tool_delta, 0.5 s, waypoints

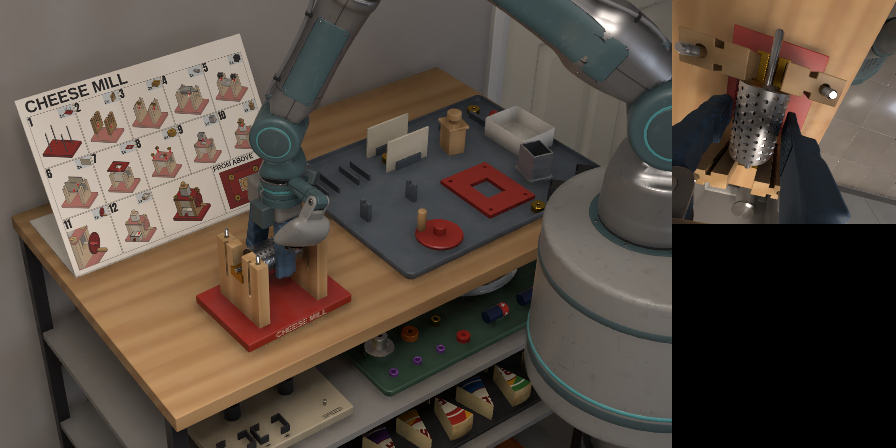R -73 1072 1355, 0 100 0, 61 0 -79, 61. Base. Camera 1165, 0 59 81, 100 -1 0

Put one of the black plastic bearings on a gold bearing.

R500499422500500500500 B500500500
